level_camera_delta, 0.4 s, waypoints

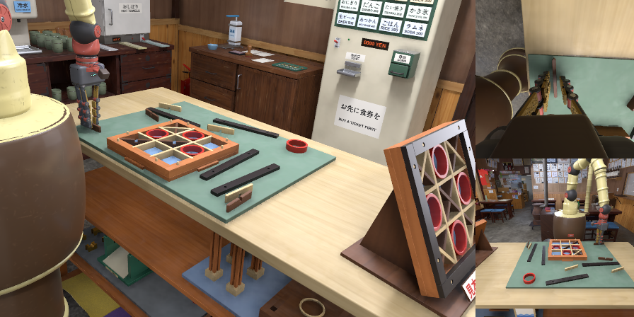R -434 464 1209, -1 100 0, 57 1 82, 22. Base. Camera 507, 4 42 91, 100 -8 0

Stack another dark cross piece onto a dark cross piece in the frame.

R500500500500500500478
